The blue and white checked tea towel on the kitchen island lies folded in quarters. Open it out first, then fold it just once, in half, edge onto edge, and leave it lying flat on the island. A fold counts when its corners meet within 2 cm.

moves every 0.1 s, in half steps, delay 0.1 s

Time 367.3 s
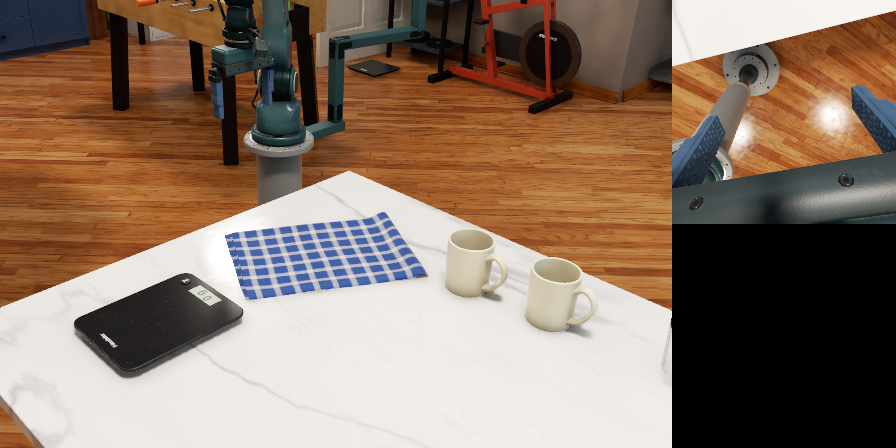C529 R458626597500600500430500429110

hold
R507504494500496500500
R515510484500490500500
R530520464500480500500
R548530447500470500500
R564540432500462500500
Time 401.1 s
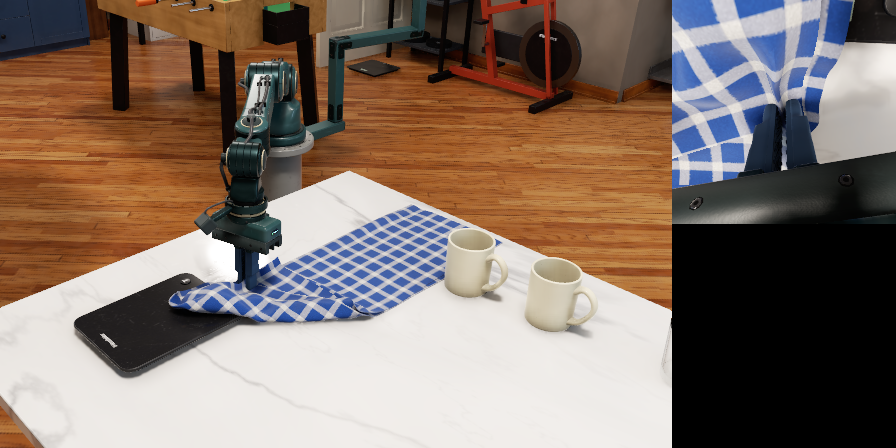C529 R467676514498600493413502550004

R499506502
hold
hold
R500506500502500501490
hold
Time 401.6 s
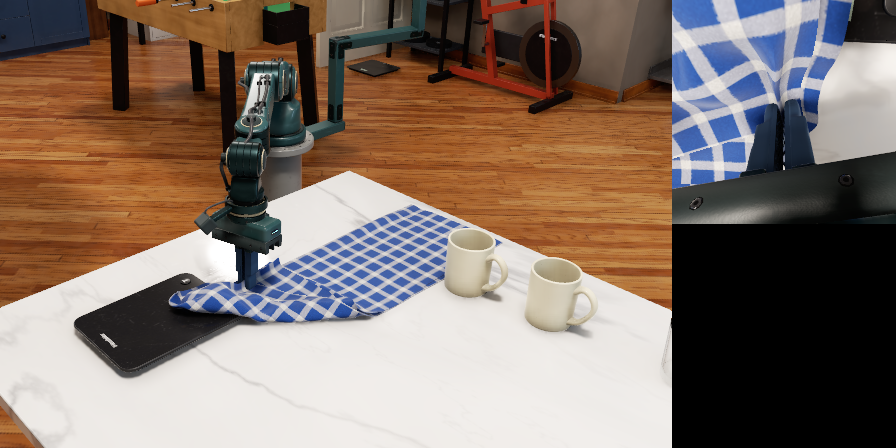C529 R467676514498600493413502550004

hold
hold
R498494499496500499500
R499488497492500499500
R500474496485500499500
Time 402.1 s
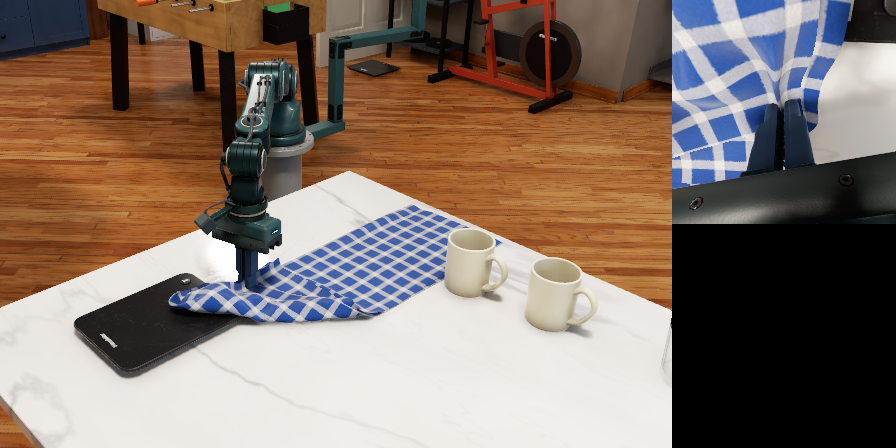C529 R467675514498600492413502550004

R501464496484500498500
R500462496484500496500
R499474497488500498500
R501486498
hold
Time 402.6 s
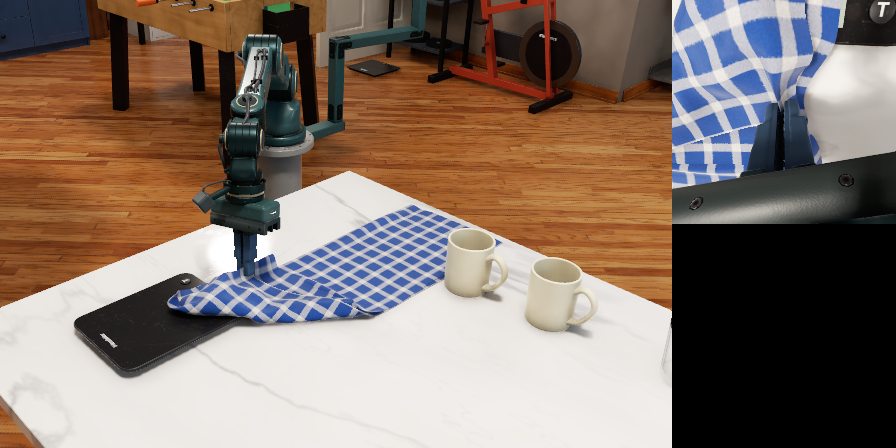C529 R467669513500598481413509549004

hold
hold
R504510495500500504500
R509520488501500509500
R515530484501500513500
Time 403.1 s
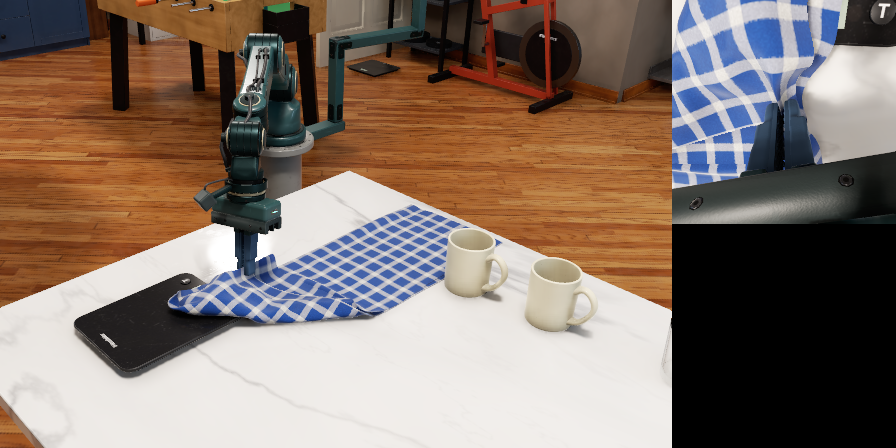C529 R467669513498598481413508549004

R515530482501500515500
R514526486
R511522489500500506500
hold
hold
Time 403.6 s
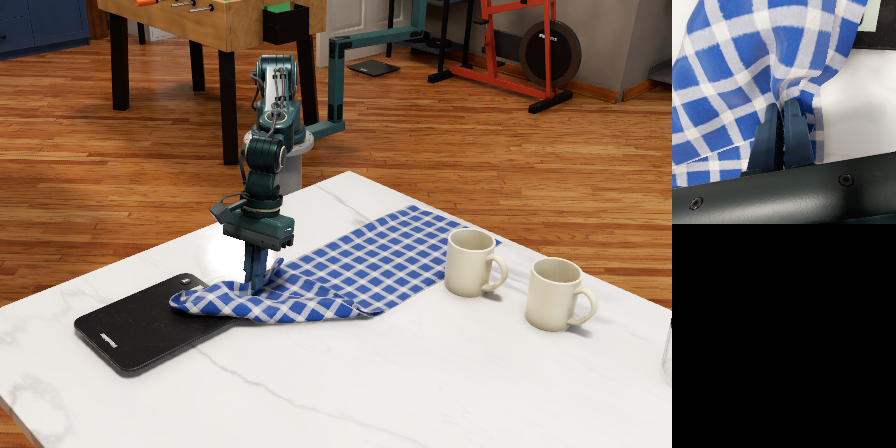C529 R470673509490598481413501549004

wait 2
R501516503503500499540
R501514503503500499540
R500510504503500499540
R499510504502500501540
R499508504502500501540
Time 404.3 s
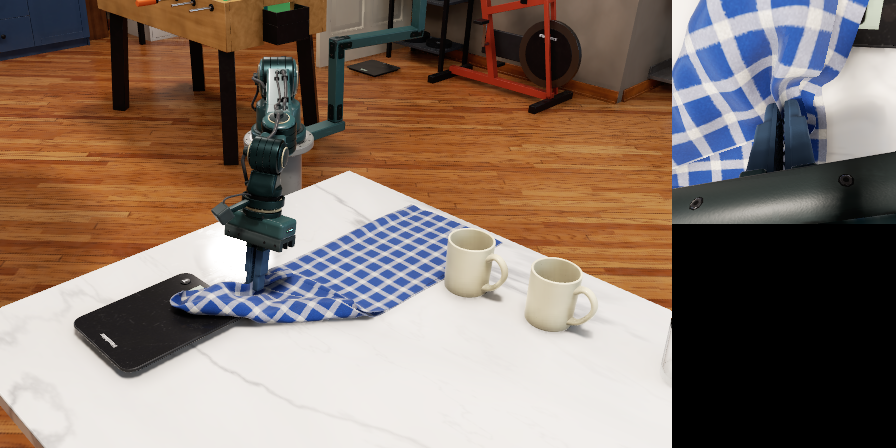C529 R471674510490598482413500549015

R500498500500500500519
hold
R501502498
R499506497
hold
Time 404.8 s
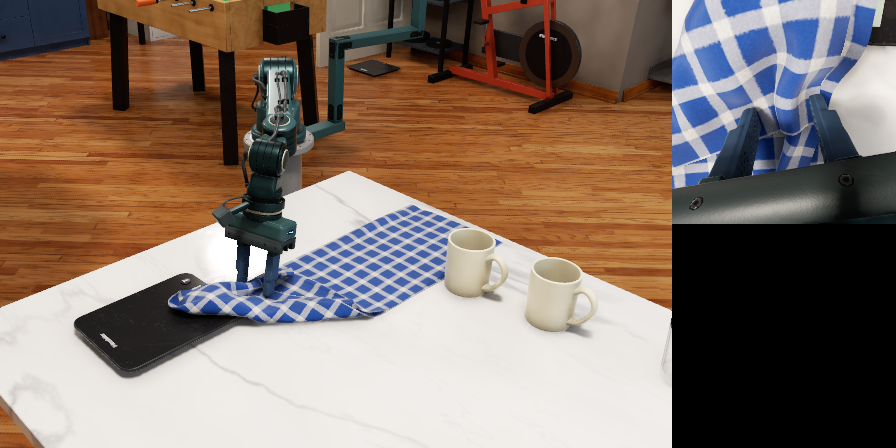C529 R471674510490598482413500550044

hold
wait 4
R500498500
R499494502500500500490
R495494502503500497490
R492496505506500496485
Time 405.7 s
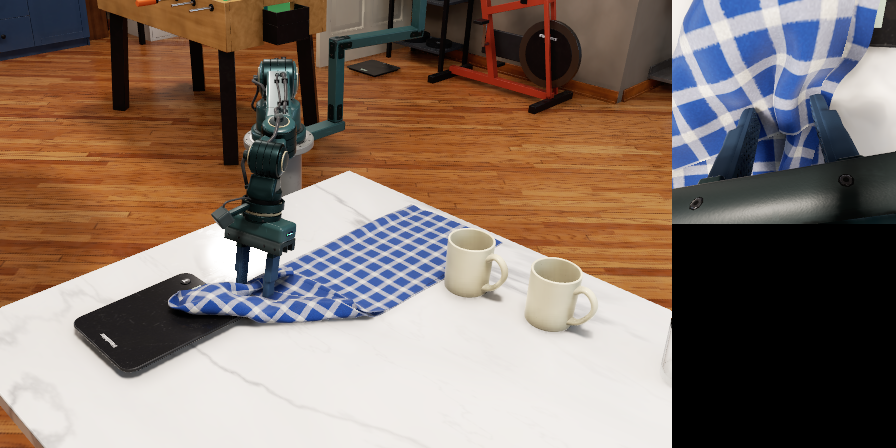C529 R471675509490598482413500550045

R492498505
R497498503503500499500
hold
R500502500500500500485
R500500500500500500500
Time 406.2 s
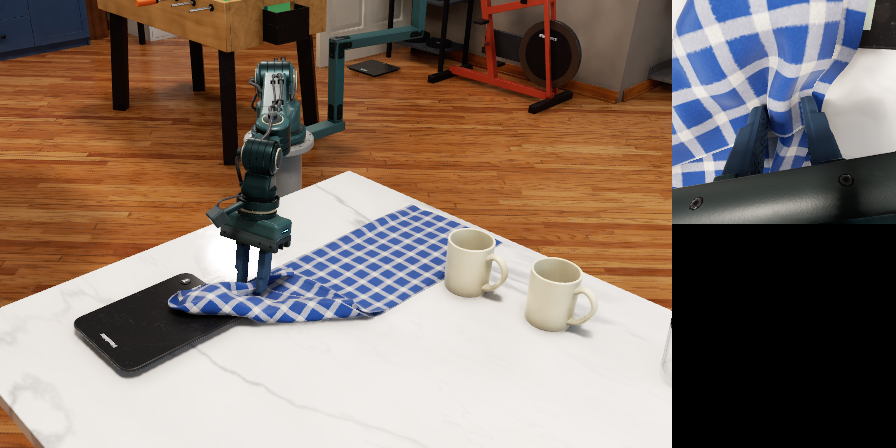C529 R469674510492598485413500550030

R500500500
hold
hold
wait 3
R501496498
R501492498
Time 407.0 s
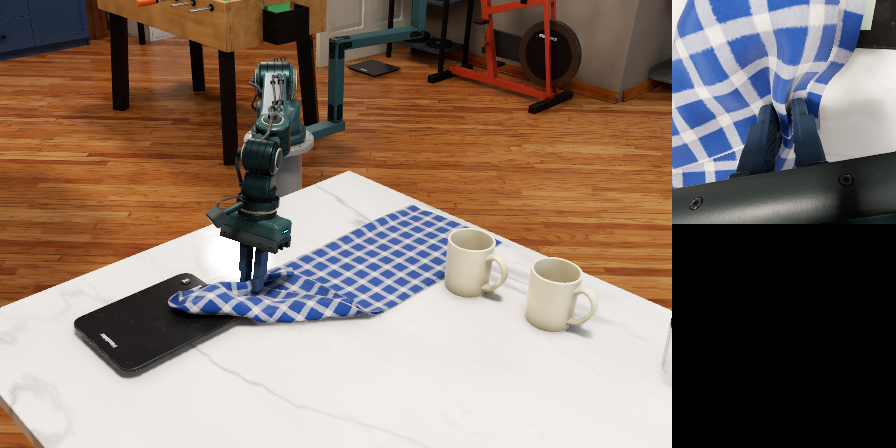C529 R469674510492598485413500550015

R501488498
R500490500
hold
R500498500
R500498500500500500493
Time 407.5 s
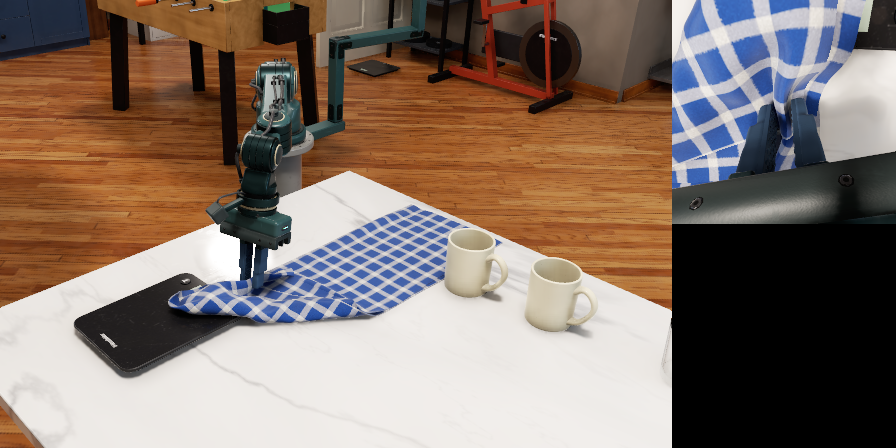C529 R469672510492598485413500550015

R500498500500500500493
R500500500500500500493
R500500500500500500495
hold
hold
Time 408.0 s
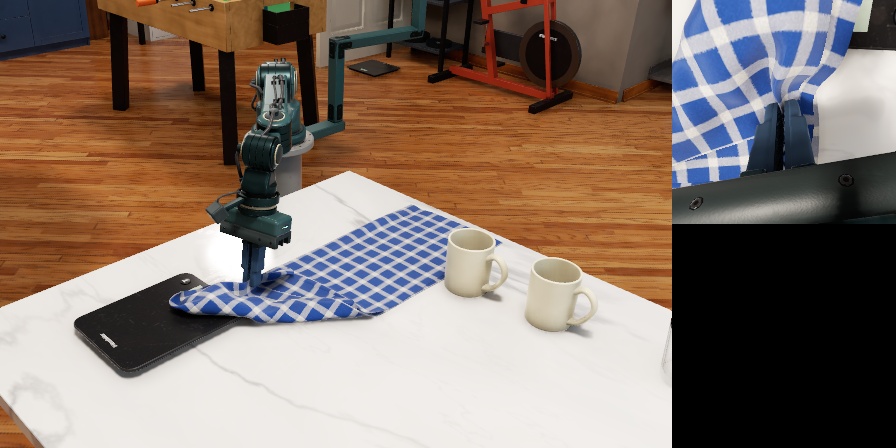C529 R469672510492598485413500550004

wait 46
R500500500500500500510
hold
R500496500
R500492500502500501493
R500494500502500501493
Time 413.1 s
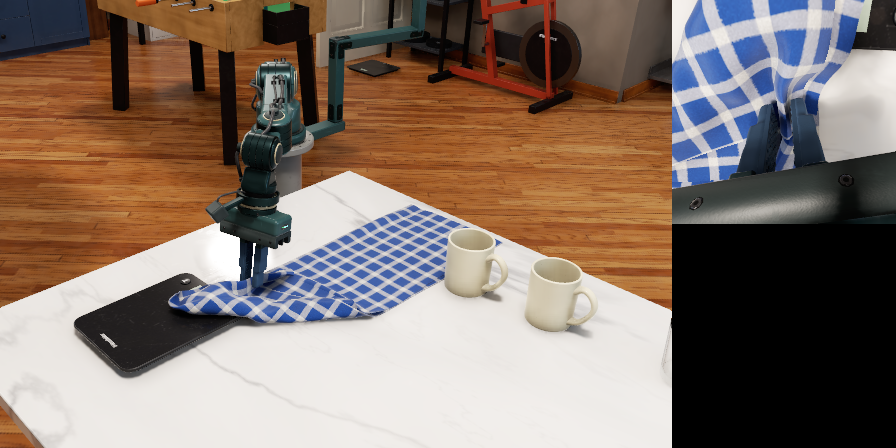C529 R469671510492598485413500550014

R500498500500500500493
hold
R500498500500502500495
hold
R502502501500500500500
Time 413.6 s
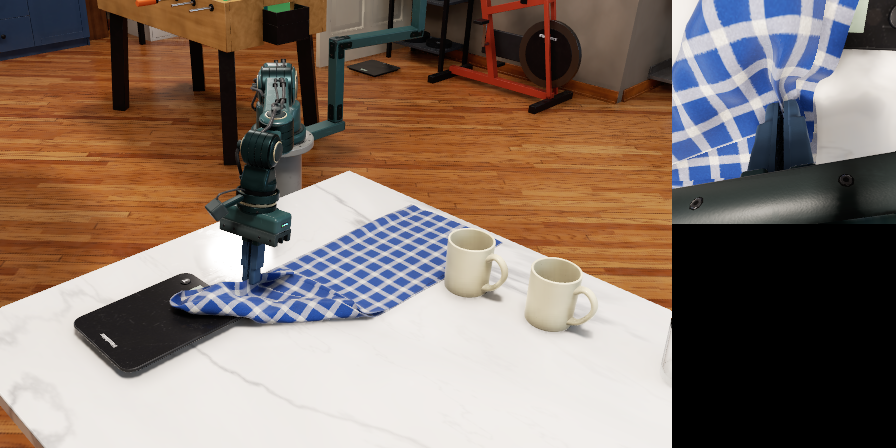C529 R469671510491599485414500550003

R500500500
hold
hold
R498490495494500498500
R498478493489500496500
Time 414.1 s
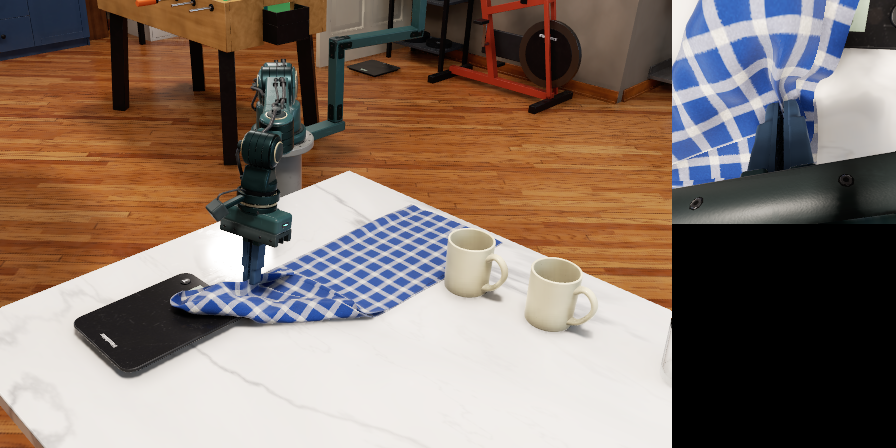C529 R470671510491599485413500550003

R499462491482498491500
R504458491479498488500
R504460491481498489500
R503470493485498490500
R501484496
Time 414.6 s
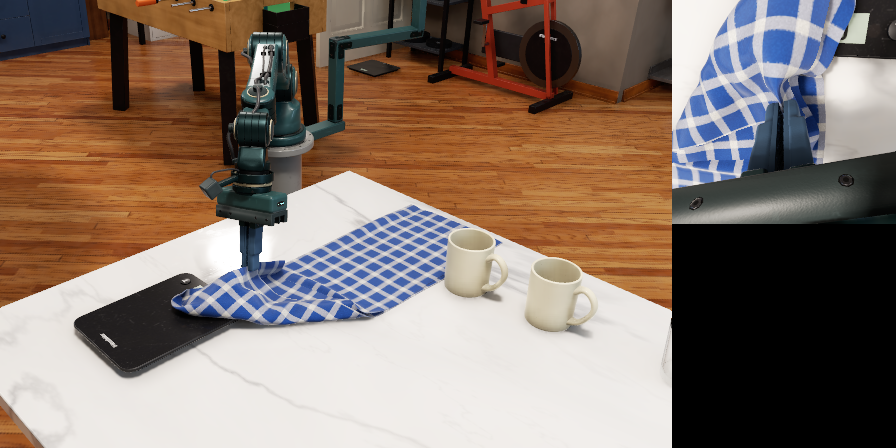C529 R470662508498596471413513548003

hold
R500498500
hold
hold
hold
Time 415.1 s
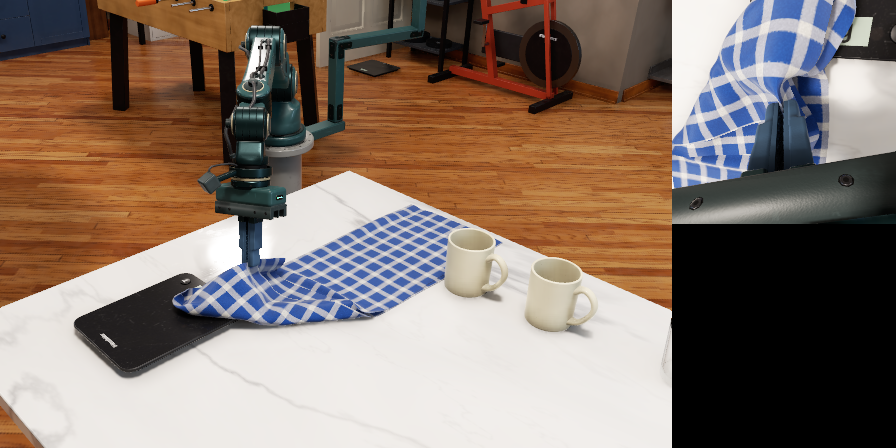C529 R470661508500595469413516547003

R499512502506500502500
R498524506511502506500
R499534508516502508500
R499536508517502511500
R499534508517502511500
R501530509516502508511
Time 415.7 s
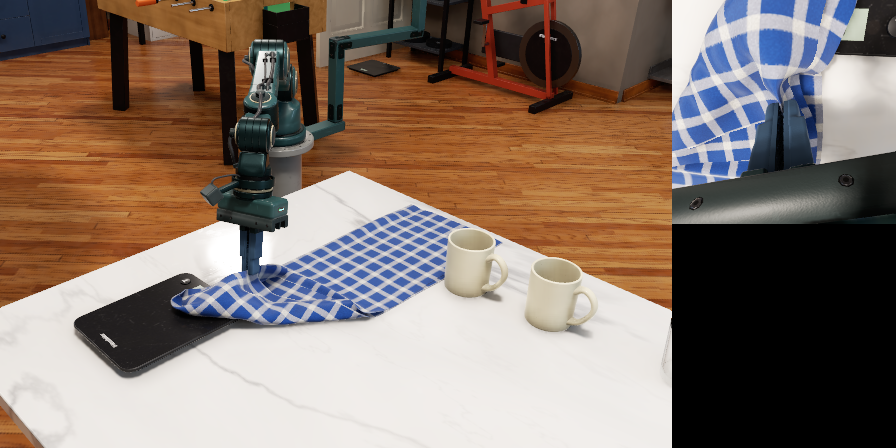C529 R469666509495597478413507549003

R502518507
hold
hold
hold
hold
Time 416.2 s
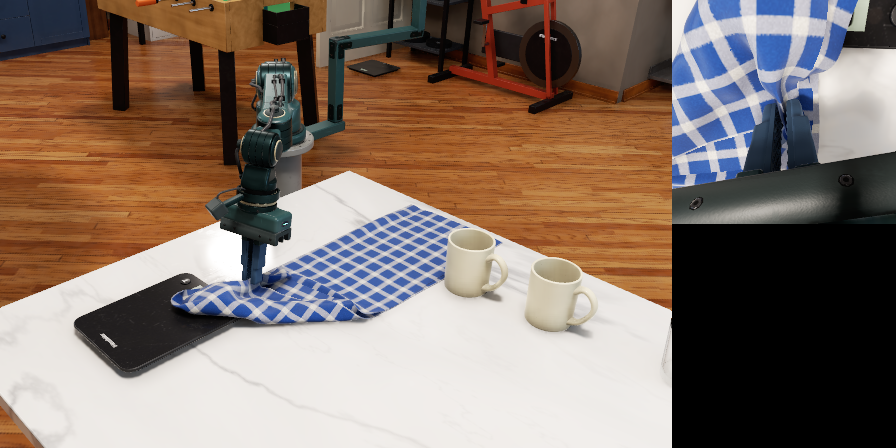C529 R470670510492598485414501550014

hold
hold
R498498499500500500486
hold
hold
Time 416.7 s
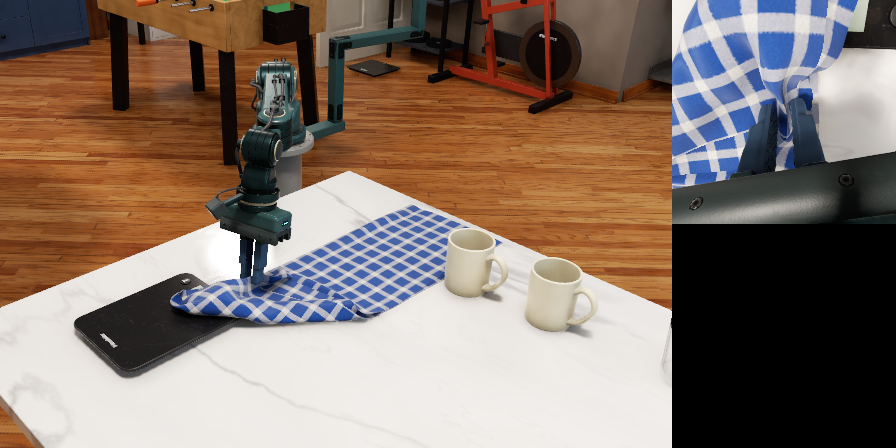C529 R469670510492598485414501550014

hold
hold
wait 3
R500500500500498500511
R502498501501498503500
hold
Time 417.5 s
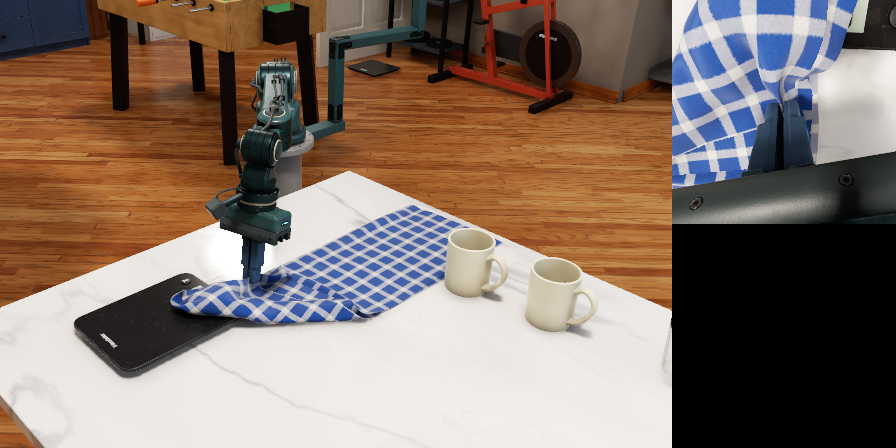C529 R469670510492598485413500550003

R502498501
hold
hold
hold
R500500500500500500486
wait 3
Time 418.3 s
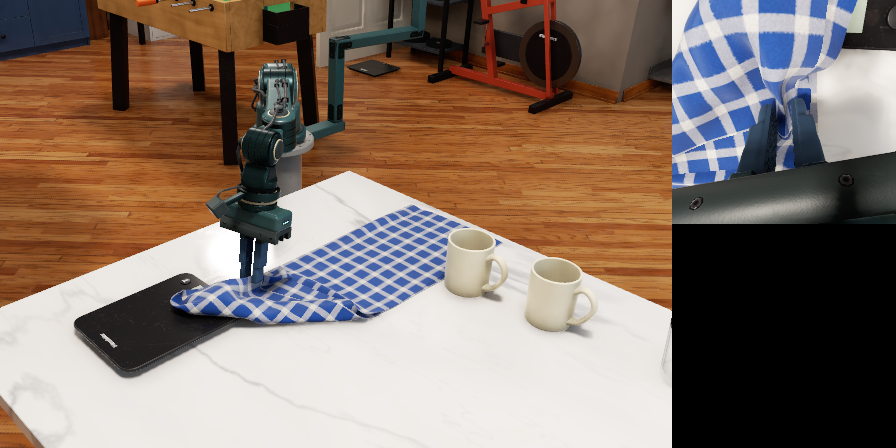C529 R469670510491598485413499549014

hold
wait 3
R500500500501500498511
hold
R500498500
R500496500
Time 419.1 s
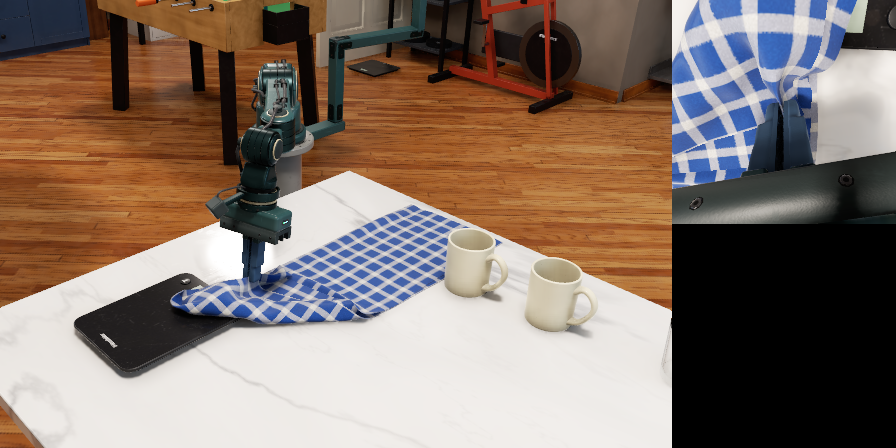C529 R469669510492599485413500549002

R500496500498500499495
R500498500500500500486
hold
R500502500500500500500
hold
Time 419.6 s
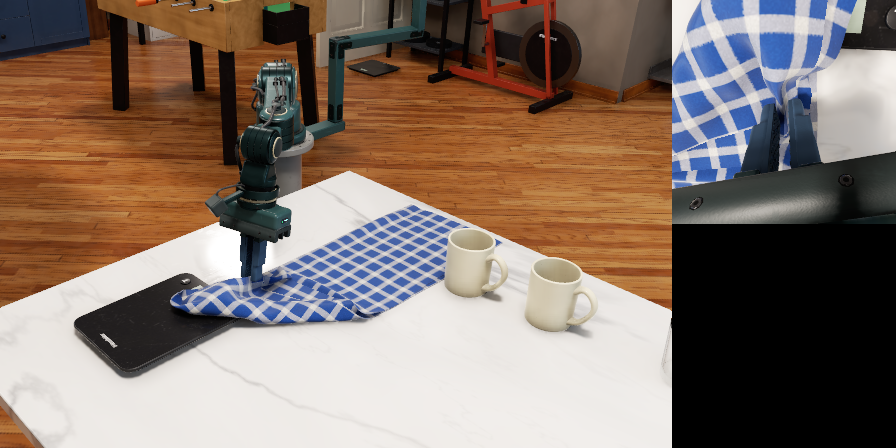C529 R469669510492599485413500549002

R500500500
hold
hold
R500490496493500502500
R502478494489500500500
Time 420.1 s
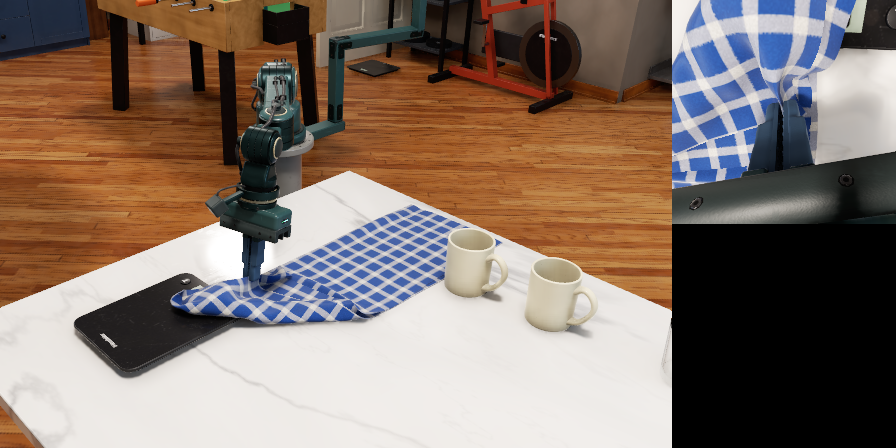C529 R469669510492599485413500550002

R503462493
R504458491494500498500
R504460491492500499500
R503470493489500500500
R503482497491500501500
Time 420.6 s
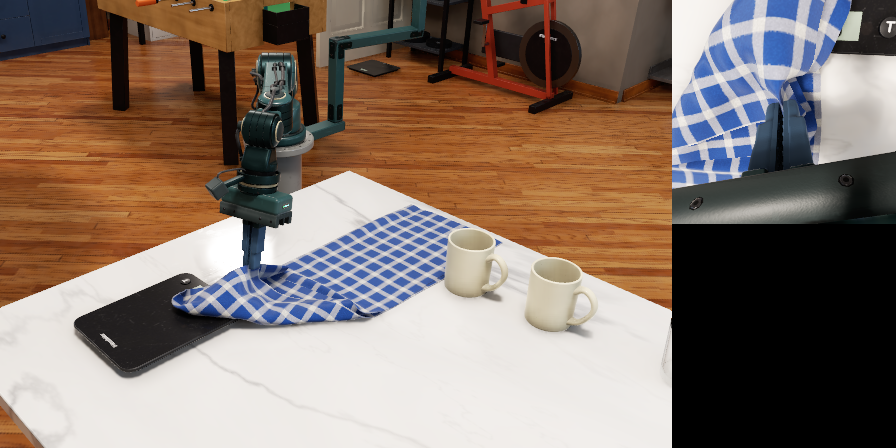C529 R470662508492597478413504549002

hold
R502500501498500499500
R500500500
hold
hold
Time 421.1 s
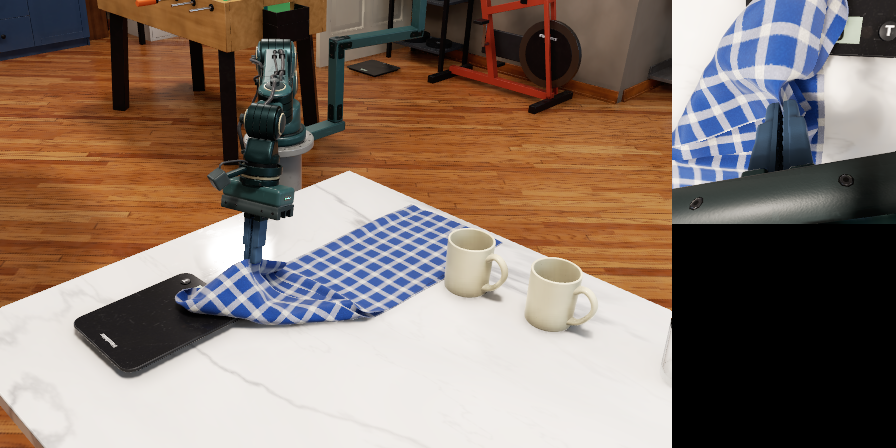C529 R470659508492596474413505549002

hold
R500510500
R499522502
R499534504
R498538506
R499536504
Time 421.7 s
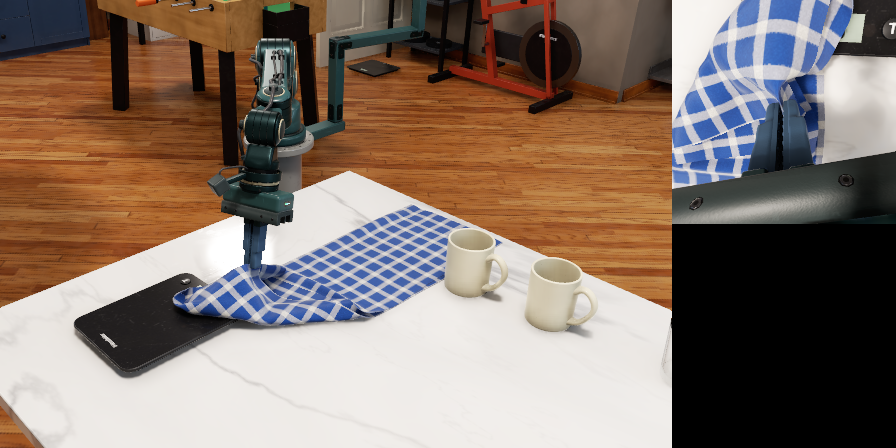C529 R470663508492596475413505549002

R499528502500500500533
R499516502
hold
hold
hold
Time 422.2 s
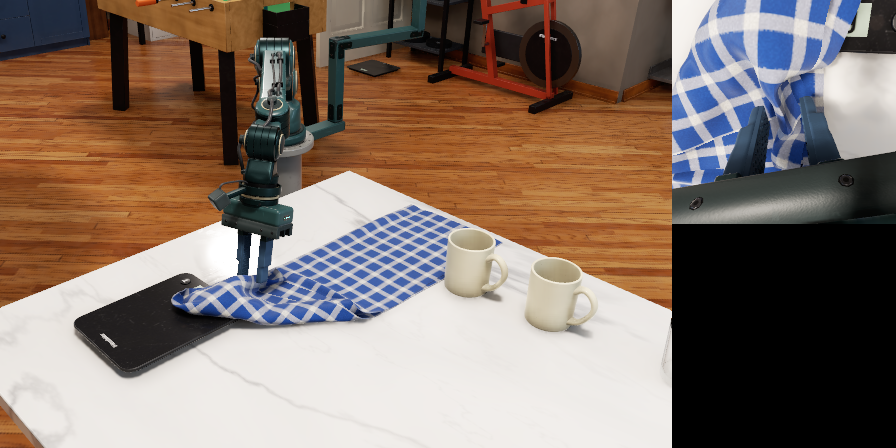C529 R470669509491596475413505549035

hold
R500498500
R502488501
R505478504503502499504
R516474519511510493500
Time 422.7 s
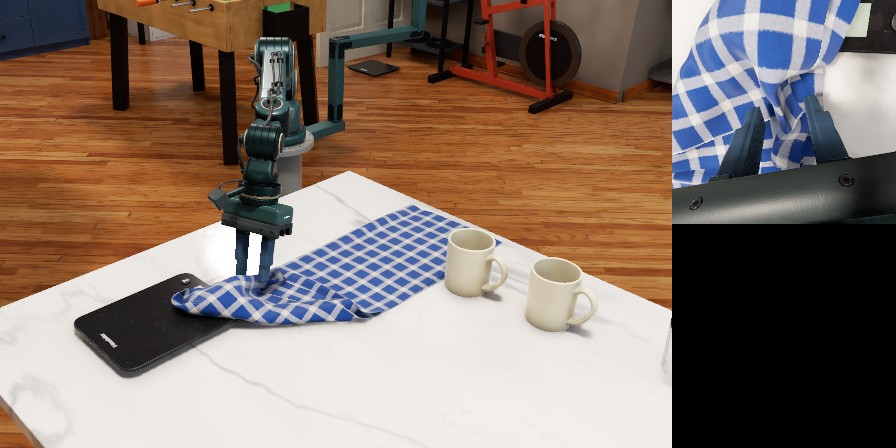C529 R470668509492596475413505549035

R528478534521520491508
R535486543528526487500
R538492546531528486510
R531496537526522486500
R522498527518516492500
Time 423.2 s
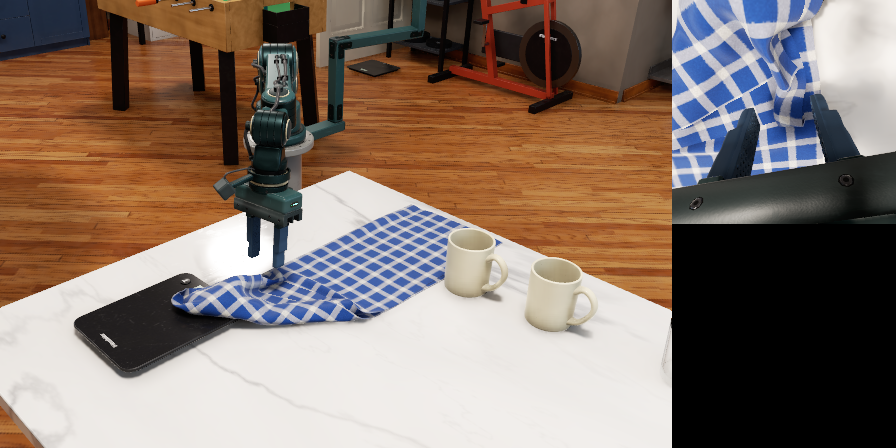C529 R476663516497600491422503563045

R508500514510508495500
hold
R497500501
R499500502500500500500
hold
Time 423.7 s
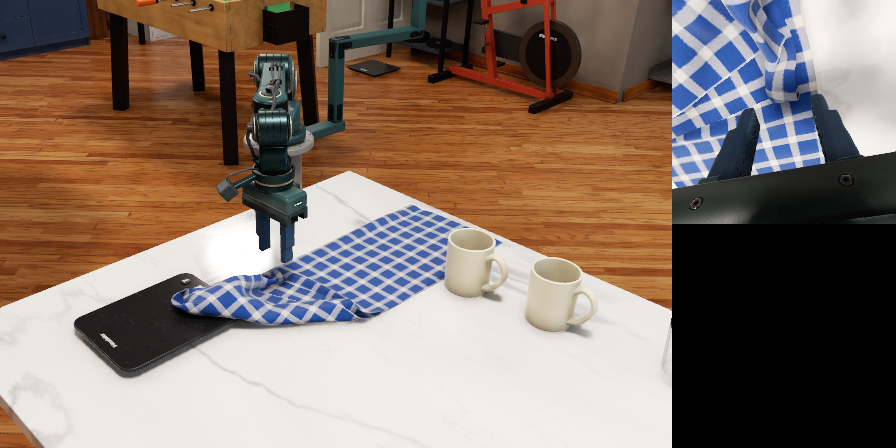C529 R479663520500600500427500568045

hold
hold
R501514498
R501528496
R501544496
